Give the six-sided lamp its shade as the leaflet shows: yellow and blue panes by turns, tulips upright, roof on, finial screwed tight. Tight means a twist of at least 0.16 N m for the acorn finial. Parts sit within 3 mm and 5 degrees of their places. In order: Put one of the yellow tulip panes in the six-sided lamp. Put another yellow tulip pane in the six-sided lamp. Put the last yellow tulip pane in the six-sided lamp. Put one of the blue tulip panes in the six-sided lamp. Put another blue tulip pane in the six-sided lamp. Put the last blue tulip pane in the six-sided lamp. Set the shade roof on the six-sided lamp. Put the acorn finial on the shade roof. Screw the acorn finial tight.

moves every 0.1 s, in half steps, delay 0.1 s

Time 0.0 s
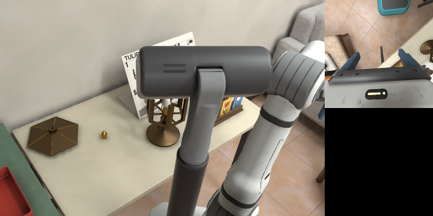C542 R628683450499600500401499511110e571597382

hold
B502500504
B508500514
B515500530
R498502504 B522501547
R498500502 B528501563
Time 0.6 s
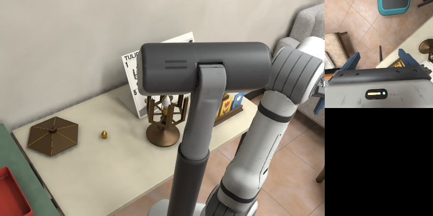C542 R625683457499600500400499508110e571597386

R498500502 B534503578
B538503591
R498500502 B541505602
B543506606
B541507605
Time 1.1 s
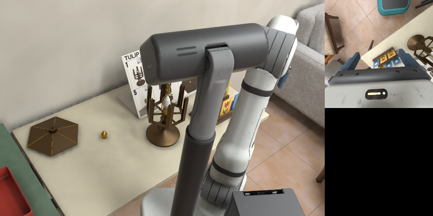C542 R600683490499600500401499486110e564597406

B538508602
B536511588
B532514568
B523512554
R510498495 B515515531
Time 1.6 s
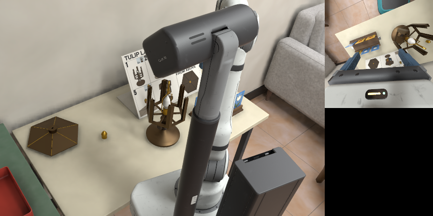C542 R560683518500600499410500457110e550597428

B507518506
R502500498
R508498495
hold
hold
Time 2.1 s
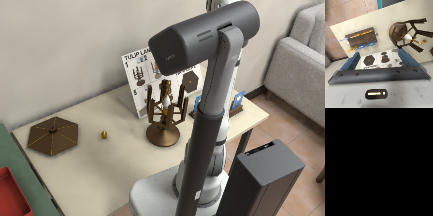C542 R555683522500600500411499454110e547597433

hold
R500500500
hold
hold
hold
hold
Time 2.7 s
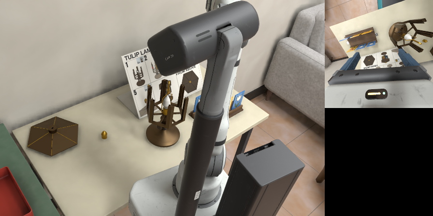C542 R555683522500600500411499454110e547597433

R502508500500506500494 B500500500
R506518502500512500488
R510528505500520500500
R514530499500526500489
R516534499500528500500
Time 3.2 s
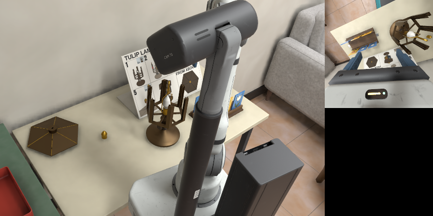C542 R557687522500600500407499464094e547597435

R516540503500530500494
R516540503500530500500
R516538503500530500494
R516538503500532500500
R518538505500532500494
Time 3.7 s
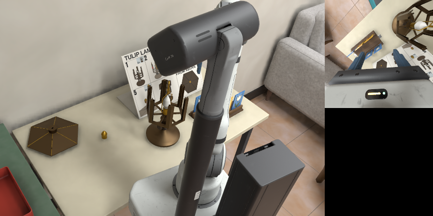C542 R561698523499600500400499492080e549598439

R516538503500530500500
R512540501500530500494
R512538501502532500500
R516538501502532500494
R518538503500532500500
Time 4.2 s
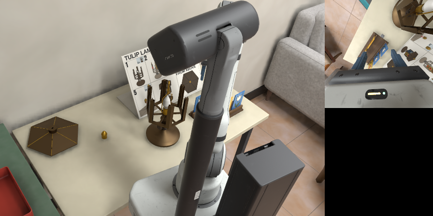C542 R565709523499600500403499522064e551600445

R518540505500530500494
R518542505500530500500
R516540501500532500494
R516540501500532498500
R516540503500530498494
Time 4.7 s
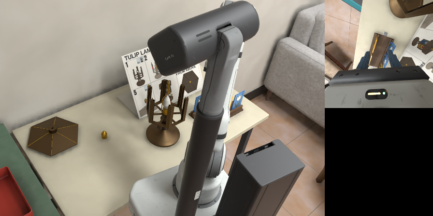C542 R571721524499600500415499553050e554604453

R516540503500530500500
R516538503500532500494
R514536501500530500500
R512532501500526500494
R510526501502520500500
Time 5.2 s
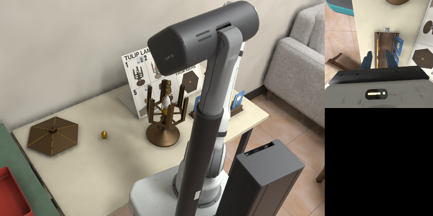C542 R574731525499600500431500573034e557607459

R508518501502514500500
R504508500500508500500
hold
R500500500
hold
R500502500500500500497
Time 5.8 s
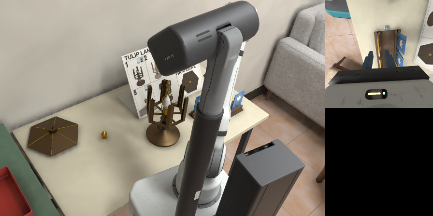C542 R576734525499600500438499579032e558609462

R500510500
R500520500500500500504
R500532500
R500540500500500500497
R500544502
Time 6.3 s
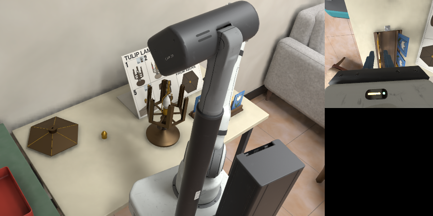C542 R576741525499600500439499579023e560611466

R500546502500500500497
R500538502
R500526502
R500514500
hold
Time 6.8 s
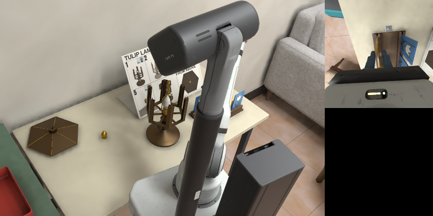C542 R576750526499600500439499579020e561616472

hold
hold
R500498500500500500494
hold
hold
R500500500500500500495
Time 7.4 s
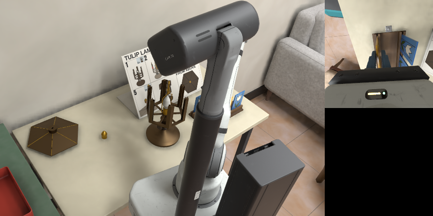C542 R576749526499600500439499579014e561616472

hold
R502500500500500500497
hold
hold
hold
R498500500502502500497
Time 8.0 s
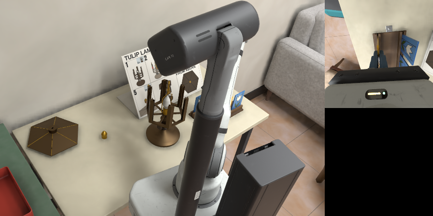C542 R576749525500600500439500579004e561616472

hold
hold
R498500502500500502504
hold
hold
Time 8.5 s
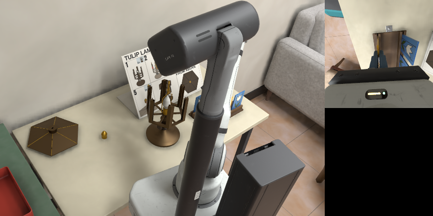C542 R576749525500600500439500579003e561616472

R498482500
R500464500
R500444502
R500432502
R500422500
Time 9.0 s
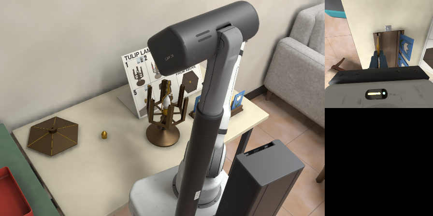C542 R576743526499600500439499579004e560612467

R500416496
R498410494
R496408494
R498408496
R500410498
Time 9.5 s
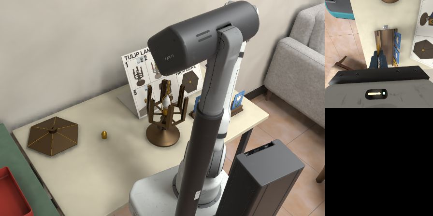C542 R575717525499600501439499579003e555603450

R498412500
R492416499
R483418493
R473420484
R458432469
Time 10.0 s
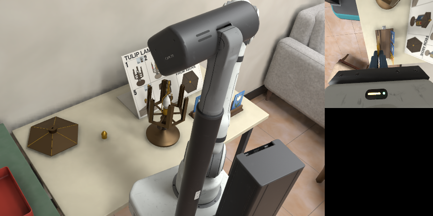C542 R574695524499600501439499579003e552599441

R443448458
R434472451
R430490449
R428498447
R428500445
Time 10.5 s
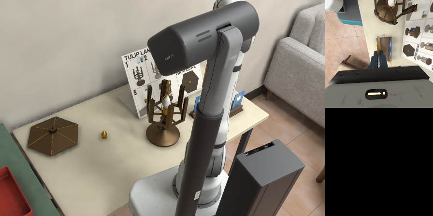C542 R556684511500600501439499579003e546595421

R428498445
R426498447
R430500449
R438502450
R453502459
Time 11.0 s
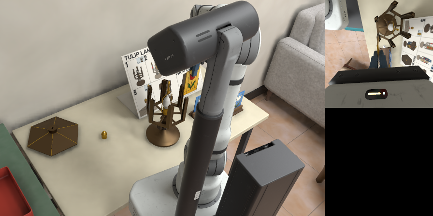C542 R539684498500600501439499579003e545595410

R466500470
R483500485
hold
R500500500
hold
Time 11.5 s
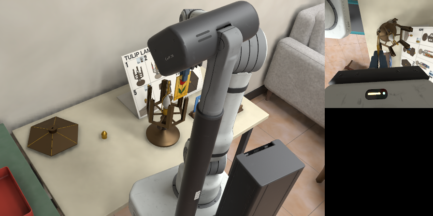C542 R531684491499600500439499579003e546595404

hold
R500504500
R500512498500498500500
R500518498
R500518498
R500516500
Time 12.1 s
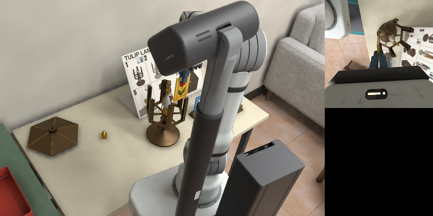C542 R531686491499600500438499579003e546595405

R500514500
hold
hold
hold
hold
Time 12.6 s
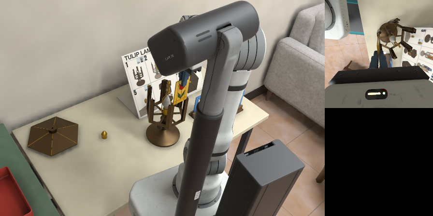C542 R531689491499600500438499579003e546595406

R498502500
R498506500
R498510500
R498512500
R500514498
R500514498
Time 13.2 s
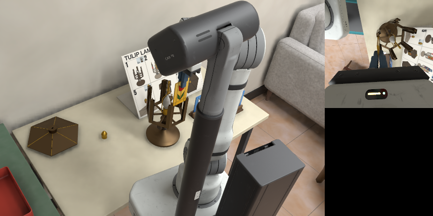C542 R531691491500600501438499579003e546595407

R500512500
hold
R500502500
hold
R500500500
hold
R500502500
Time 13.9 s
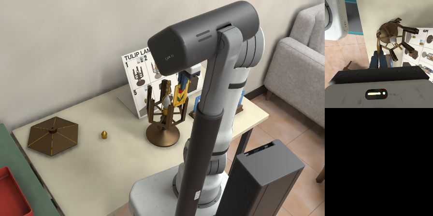C542 R531694491499600500438499579003e546595408

R500508500
R498516500
R500524500
R500530498
R500534498
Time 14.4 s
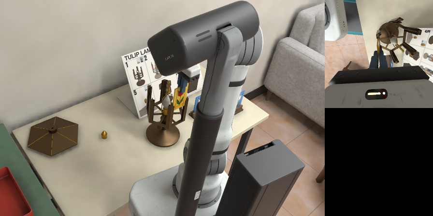C542 R531698491499600500438499579003e545595410

R500538500
R500540500
R498538500
R498538500
R498536500
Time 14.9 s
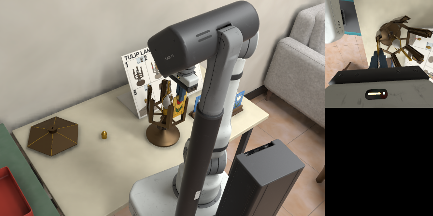C542 R531709491499600501438499579003e544595416

R498536500
R500534500
R500526500
R500518500
R502510500
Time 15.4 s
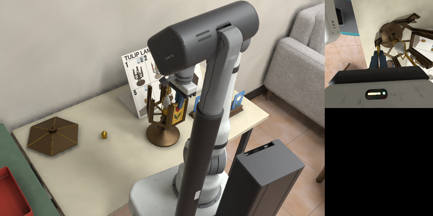C542 R531718491499600500438499579003e543595423

hold
hold
R500508500
R500510500
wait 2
R500508500500500500519
hold
R500506500
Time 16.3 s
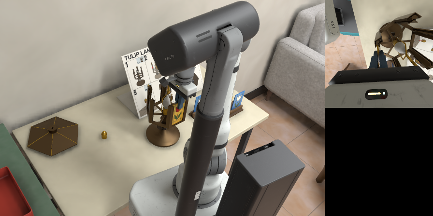C542 R531718491499600501438499579003e543595424

R502506498
hold
hold
hold
hold
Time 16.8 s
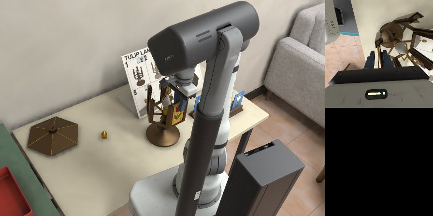C542 R531719491499600500438499579022e543595424

R500482500
R500462500
R500444500
R504432504
R523432516
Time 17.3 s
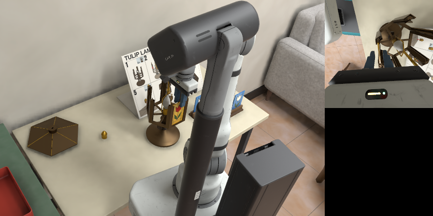C542 R531709491499600501438499579022e544595416

R546442531
R561466546
R568490553
R572502557
R574504555
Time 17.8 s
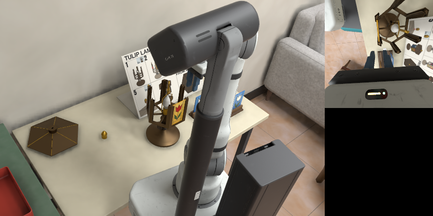C542 R543699500499600501438499579022e545595418

R574502553
R574500555
R576498557
R574498559
R572500559
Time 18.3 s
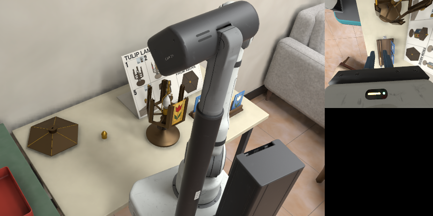C542 R566699517499600500438499579022e550598437

R570502557
R568506555
R566512551500502498500
R557534544
R545558535
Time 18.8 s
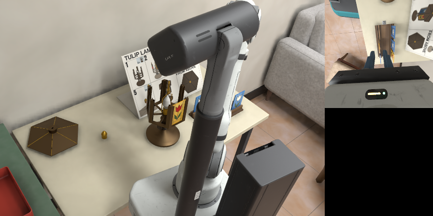C542 R583700531499600500439499579022e557603450

R530574524
R519582517
R513590511
R511594509
R510594505
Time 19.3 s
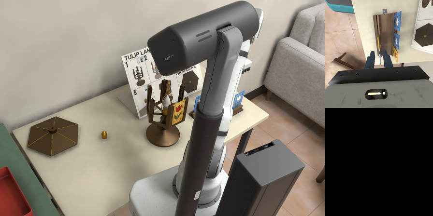C542 R591720537499600500439500579022e564611464

R510592501
R506586502
R500578502
R498562500
R500544500
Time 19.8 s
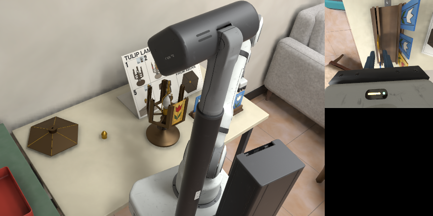C542 R592745538499600500439500579022e569621476

R502522500
hold
hold
hold
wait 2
R500494500500500500494
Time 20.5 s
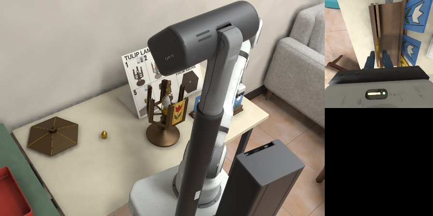C542 R593751538500600500439500579022e570624478

R500490500
R500492500500500500494
R500498500500500500494
R500500500
R500500500500500500497
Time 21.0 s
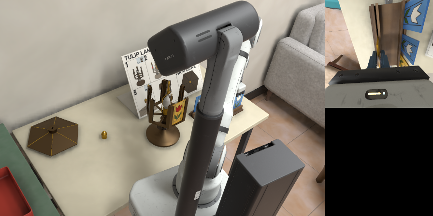C542 R593749538500600500439500579010e570623478

hold
R500500500500500500497
hold
hold
hold
R500482498
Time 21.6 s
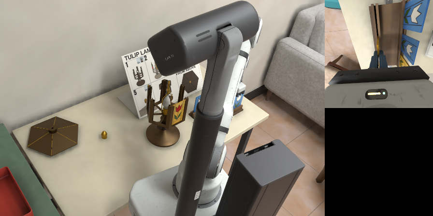C542 R593749538500600500439500579003e570623478

R500462498500500500504
R500440498
R498426500
R498414500
R498408500500498500500
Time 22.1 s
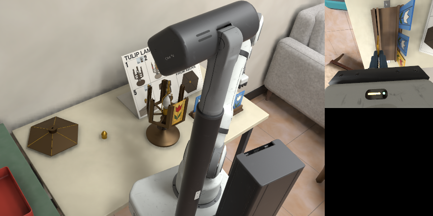C542 R592733538500600500439500579003e567616470

R498404498500492500500
R496406496500486500500
R494412494500480500500
R492416497500472500500
R490426499498468500500
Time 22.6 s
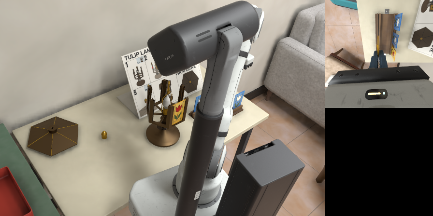C542 R591710537500600501429499571003e563609460

R488432501498466500500
R490438501500466502500
R490440501500466502500
R486444497500468500500
R479450493500468500500
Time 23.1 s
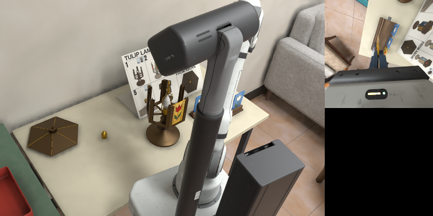C542 R588692537499600500411499545003e560605454

R475458492500466500500
R472466494500466500500
R466476496500466500500
R461482493500466500500
R459488489500468500500
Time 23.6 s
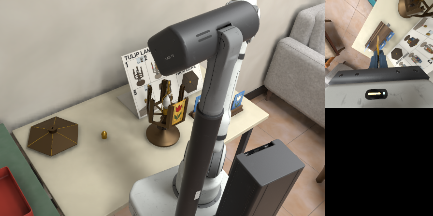C542 R580683535499600500401499514003e556602449

R455492487500468500500
R451496485500466500500
R451496487500466500500
R453496487500468500500
R453498487500468502500
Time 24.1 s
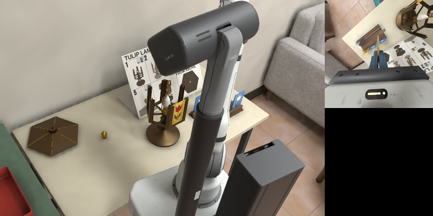C542 R567681532500600500402500483003e551600443

R455500487498466502500
R457500487500466500500
R457500489500466500500
R455500487500466500500
R453500487500468500500
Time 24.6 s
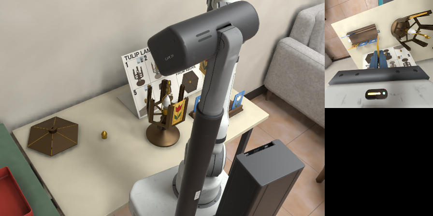C542 R554681528500600500414500449003e547598438

R453500489500468500500
R453498489500466502500
R453498489500466502500
R453498487500468500500
R451500487500466500500
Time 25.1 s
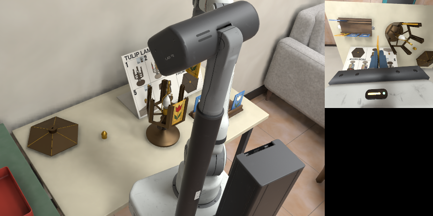C542 R542681525500600500432499427003e545597436

R453500489500466500500
R455502487500468500500
R457508487500470500500
R461516489498472500500
R473526492498482502500
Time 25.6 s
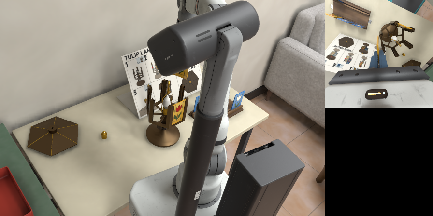C542 R530683522500600500457500410003e542597433

R488530497500492502500
R496520498
hold
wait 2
R498500498
R496502498500498500500
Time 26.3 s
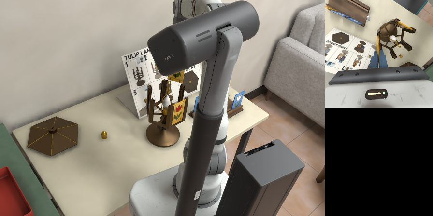C542 R527688521500600499462499407003e541597435

R498502498
hold
hold
R498500500
R496502502
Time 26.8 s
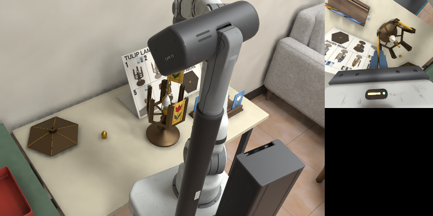C542 R526688521500600499463499407003e541597435

R498506502
R500508500
R500508500
R500506500
R500504500
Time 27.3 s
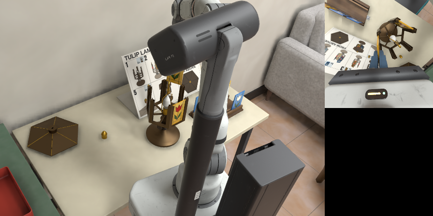C542 R526690521500600499463499407003e541597436

R500502498
hold
R500500500
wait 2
R500506498
R498514498
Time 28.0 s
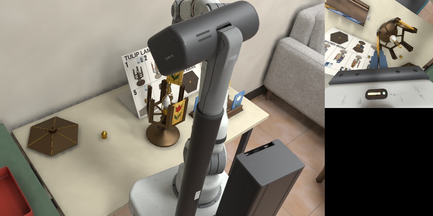C542 R526691521500600499463499407003e541597436

R498522500
R500528502
R500534502
R502536500
R502536500
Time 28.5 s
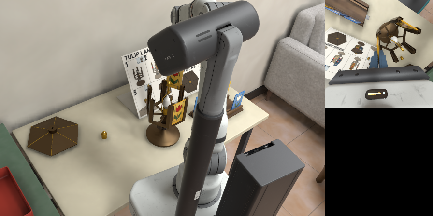C542 R526699521500600499463499407003e540598439

R502536500
R500536502
R500536502
R500536502
R500536502
